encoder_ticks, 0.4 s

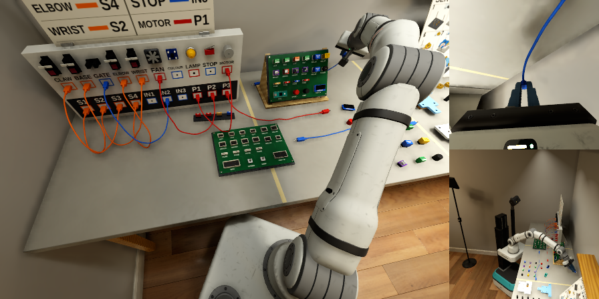R joints 2 47 57 0 30 9, 905 -28 80, 71 -2 -70, 14 98 11, 11. Torso joints 278. Base. Head 21 56. Camera -10 175 498, 52 20 -83, 36 -93 0
2069,2584,2701,2046,2391,2152,11,278,0,0,2048,2286,2684

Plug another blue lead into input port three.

2093,2526,2779,2356,2344,1718,0,278,0,0,2048,2285,2684
